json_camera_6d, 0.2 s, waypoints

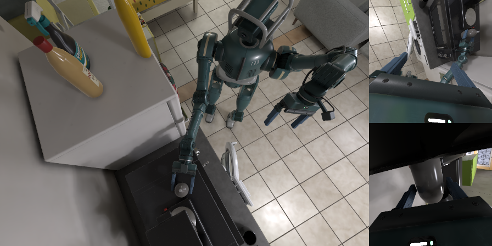R -13 307 818, -14 97 -21, 99 12 -9, 75. L 360 1 655, -24 65 73, -97 -9 -24, 110. Camera 1215, -7 -31 -95
{"right": {"position": [-0.013, 0.307, 0.818], "rotation": [0.060, 0.217, 0.974, 0.989, 0.121, -0.088], "gripper": 0.075}, "left": {"position": [0.360, 0.001, 0.655], "rotation": [0.087, 0.758, -0.647, -0.968, -0.090, -0.235], "gripper": 0.110}}

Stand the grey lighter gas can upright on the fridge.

{"right": {"position": [-0.013, 0.307, 0.817], "rotation": [0.060, 0.218, 0.974, 0.989, 0.121, -0.088], "gripper": 0.069}, "left": {"position": [0.360, 0.001, 0.655], "rotation": [0.087, 0.758, -0.647, -0.968, -0.090, -0.235], "gripper": 0.110}}
